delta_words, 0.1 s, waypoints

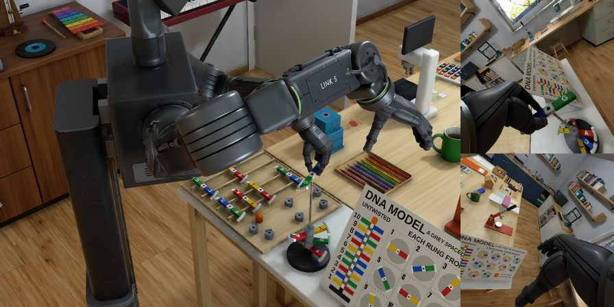R 271 659 937, 0 100 0, 98 0 18, 81, tips 13 -10 103, 18 89 104, 3 89 105, -11 90 102, -24 88 86. L 181 977 1279, -5 99 -9, -86 0 51, 4, tips 13 -26 104, 13 -48 106, 5 -38 52, -8 -35 47, -18 -35 43. Base. Camera 1266, -2 58 81, 100 4 0

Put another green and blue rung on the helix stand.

R right 1 L right 1 down 2 cw 1 close 4t501488496i502513495m500500501r500501501l501501501
